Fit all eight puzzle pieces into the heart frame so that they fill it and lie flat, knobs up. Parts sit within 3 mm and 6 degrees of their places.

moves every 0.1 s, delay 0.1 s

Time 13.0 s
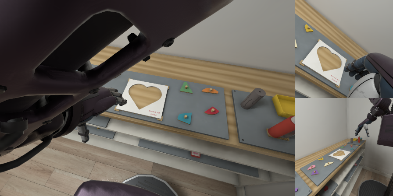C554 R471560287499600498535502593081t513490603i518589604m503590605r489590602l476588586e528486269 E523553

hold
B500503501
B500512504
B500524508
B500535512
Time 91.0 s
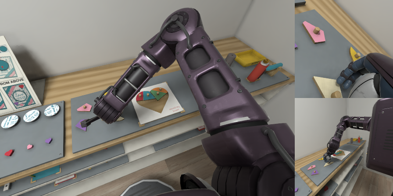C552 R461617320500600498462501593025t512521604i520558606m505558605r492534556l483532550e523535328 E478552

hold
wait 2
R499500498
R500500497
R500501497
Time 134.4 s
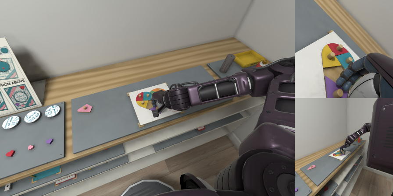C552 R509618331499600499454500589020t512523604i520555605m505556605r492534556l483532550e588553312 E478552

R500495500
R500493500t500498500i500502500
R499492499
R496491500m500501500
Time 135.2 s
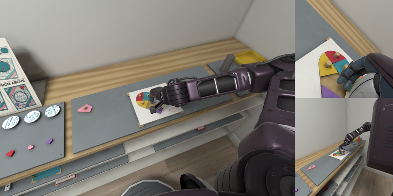C552 R506613331499600499454500589024t512521604i520558605m505558605r492534556l483533550e587551313 E478552

R465493501
R461494500500498500500
R460496499500498500500e461497521
R460497500500498500500
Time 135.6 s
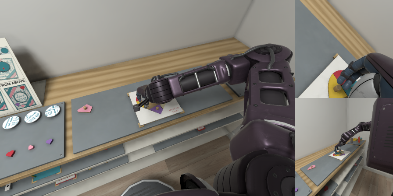C552 R490610331499600499451500587024t512521604i520558605m505558605r492534556l483533550e571550323 E478552

R460497501500498500500
R459497500500498500500e460497514
R460499499500498499500e458490512
R460500500500497500500
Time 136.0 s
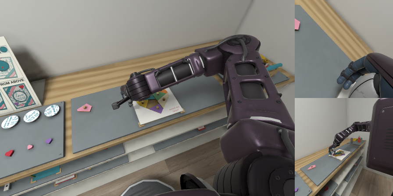C552 R477608331499600499449501586024t512521604i520558605m505558605r492534556l483533550e559548328 E478552

R460500500e461495507
R461502499500498500500
R461501499500498500500
R461501499500498500500
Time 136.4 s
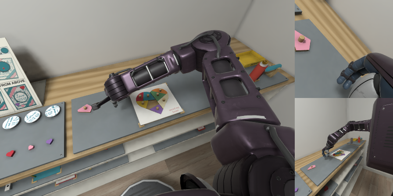C552 R461610331500600498446502584024t512521604i520558605m505558605r492534556l483533550e543547330 E478552

R461500500500498500500
R461501500500498500500e464501497
R462503500501497500500
R463505499
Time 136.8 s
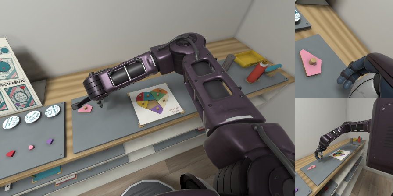C552 R446611331501600498444502583024t512521604i520558605m505558605r492534556l483533550e529548330 E478552

R464506499500498500500
R468506499500498500500
R474506499
R481506499
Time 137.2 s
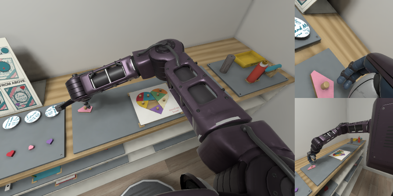C552 R433614331501600498442503581024t512521604i520558605m505558605r492534556l483533550e516551327 E478552

R488506499
R494507499
R498507499
R500506500
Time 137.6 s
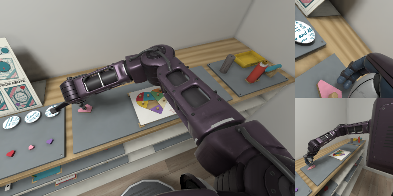C552 R429617331501600498441502581024t512521604i520558605m505558605r492534556l483533550e511554325 E478552

R500505500
R500505499
R500504499
hold
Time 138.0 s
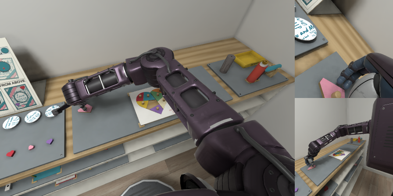C552 R429619331501600498441502581024t512521604i520558605m505558605r492534556l483533550e510555325 E478552

R500501499
hold
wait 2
R501500499
R501501498
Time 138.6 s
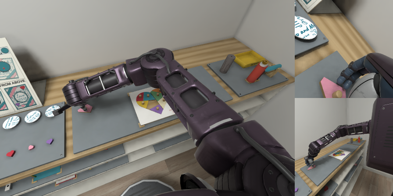C552 R429619331501600498441502581024t512521604i520558605m505558605r492534556l483533550e510556325 E478552

R502501498
R501501498
R501501499
hold
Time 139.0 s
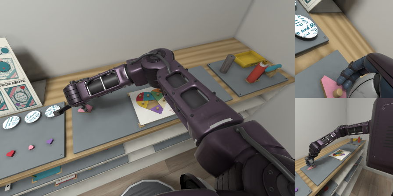C552 R429620331501600498441502581024t512521604i520558605m505558605r492534556l483533550e511556325 E478552

R500500499
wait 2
Rt500505500i500496500m500495500
hold
Rt500505500i500496500m500495500
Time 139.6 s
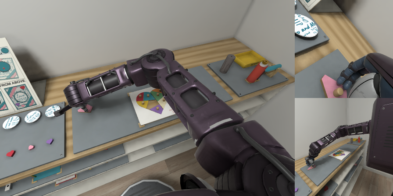C552 R430620331501600498441502581021t512523605i520556605m505556606r492534556l483533550e511556325 E478552

Rt500504500i500496500m500494500
Rt500504500i500496500m500495500
Rt500504500i500496500m500494500
Rt500504500i500495500m500494500
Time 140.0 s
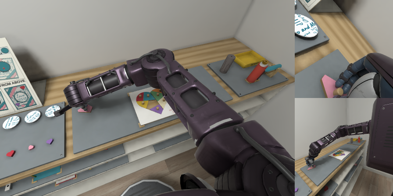C552 R430620331501600498441502581010t512528605i520551605m505549606r492534556l483533550e511556325 E478552

Rt500505500i500495500m500494500
Rt500500499i500495500m500500499
Rt500505498i500499499m500498498r500500499
Rt501510496i499497498m500496497r500500498l500500498
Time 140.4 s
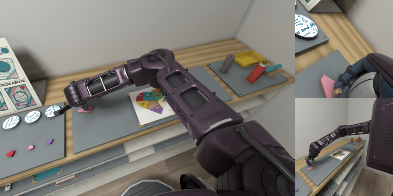C552 R430620331501600498441502581006t512529605i520548606m505547606r492534556l483533550e511556325 E478552

Rt501510497i499499498
Rt501508498i499497499r500500497
Rt501507498l500500498
Rr500500498
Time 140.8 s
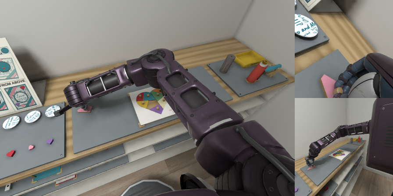C552 R430620331501600498441502581004t513531604i520549605m505546605r492534553l482533548e511556325 E478552

Rr500500498l500500498
R500498499
R500497499r500500498l500501498
R500495499
R500494499500499500500
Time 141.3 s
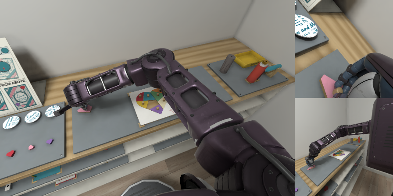C552 R430620331501600498441502581004t513531604i520549605m505546605r492534551l482533546e511556325 E478552

R502492499m500497499r500501499l500501499
R505490499500498500500
R512488500500497500500
R519488501500496500500
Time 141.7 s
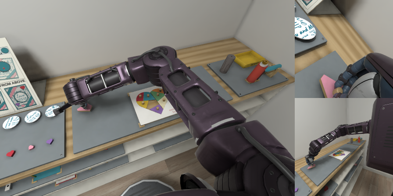C552 R431617331501600498440502580005t513531604i520549605m505546605r492535549l482534544e513555326 E478552

R528489502500495500500i499495498r500501499
R534491502500493500500
R539492502501492500500
R540494501501492500500t500508497m500496498e545491506
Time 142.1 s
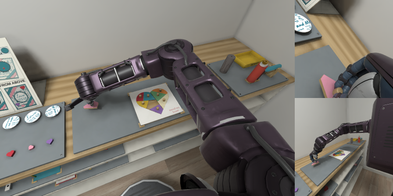C552 R441613332501600498435502576004t513531604i520549605m505546605r492535549l482534544e524551329 E478552

R540495501500492500500t500509497i499495498r499500499l500501499
R540495502500491500500t500510497m499495498
R540494503500491500500
R540497502500491500500r500501499e545492495
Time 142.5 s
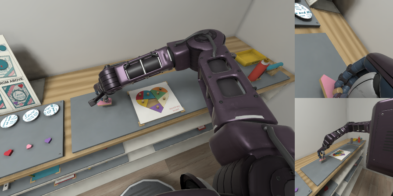C552 R457608333500600499427500568004t513531604i520549605m505546605r491536548l482535543e542546330 E478552

R540498502500492500500t501507498m500497499
R540499502500492500500t501505498m501499499
R541500502500492500500
R540499503500491500500r500499501
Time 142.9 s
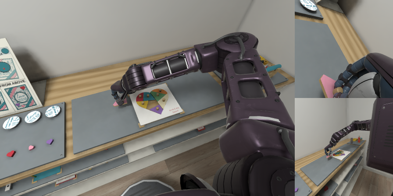C552 R474610334500600500419500559003t513531604i520549605m505545605r491536547l482535543e560547328 E478552

R539500504500491500500l500499501
R538502505500492500500
R539503504500492500500e533494480
R538504502500492500500
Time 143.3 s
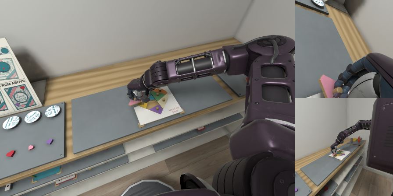C552 R491610336499600500413499549004t513531604i520549605m505545605r491535548l481535544e576545321 E478552

R532504501500493500500
R526506501500495500500
R517508501500496500500
R510508500
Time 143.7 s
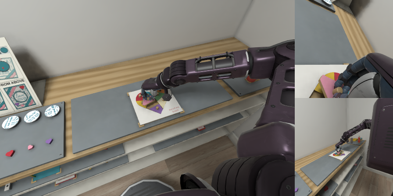C552 R505611337498600500408499540004t513531604i520549605m505545605r491535548l481534544e586543314 E478552

R504507499500499499500
R501506499
R499505499
R499504499
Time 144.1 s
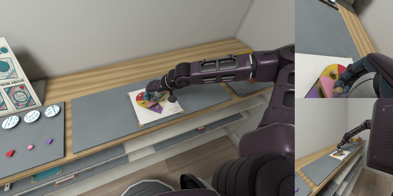C552 R508614337499600500408499538004t513531604i520549605m505545605r491535548l481534544e588544313 E478552

R499503499
R500502499
R500501500
R500501500
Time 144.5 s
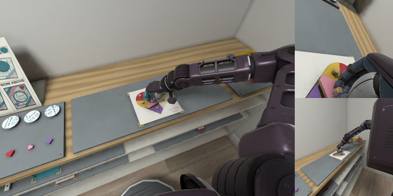C552 R508616337499600500408499538004t513531604i520549605m505545605r491535548l481534544e587545313 E478552

hold
hold
hold
R499500499501501500500
R499500498501502500500
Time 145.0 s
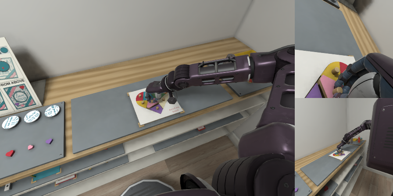C552 R508616337499600500408499538004t513531604i520549605m505545605r491535548l481534544e587545313 E478552

R500501498501503501500m500499500
R500501499501503501500
R500501499
R499501499501501500500
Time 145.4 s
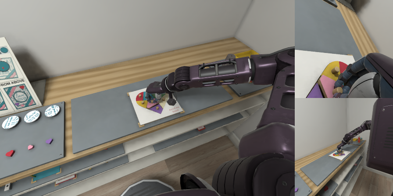C552 R508617337498600501409498541004t513531604i520549605m505545605r491535548l481534544e588546312 E478552

hold
hold
R500500499
hold
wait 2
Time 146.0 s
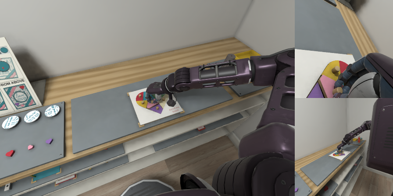C552 R508617337498600502409497542004t513531604i520549605m505545605r491535548l481534544e588547312 E478552

R499500500500501500500
hold
R499500500501501499500
hold
R499500499
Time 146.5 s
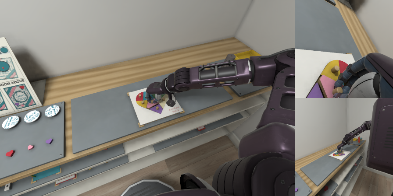C552 R508617337499600503410497543004t513531604i520549605m505545605r491535548l481534544e588547312 E478552

R499501499
R499502499
R500502499
R500502499
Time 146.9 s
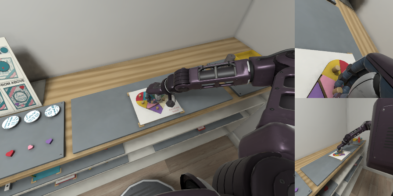C552 R508618337499600503410498543004t513531604i520549605m505545605r491535548l481534544e588547312 E478552

hold
R499501499
hold
R499501499
hold
